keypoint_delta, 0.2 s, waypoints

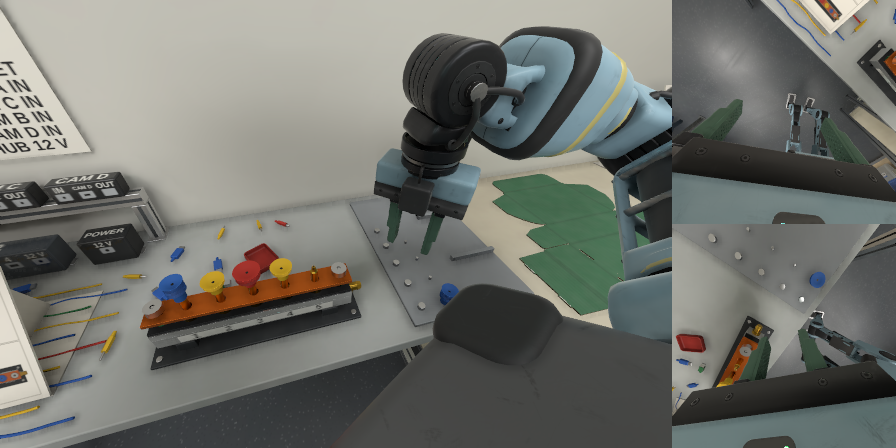R 109 262 280, 0 100 1, 87 0 -49, 40. L -399 149 -60, 0 100 0, 77 0 64, 110. Base. Head -40 40. Camera 441, 0 64 77, 100 0 0

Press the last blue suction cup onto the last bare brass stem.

R553513510494500488495500490 L500500500500501500500501500 B500500500
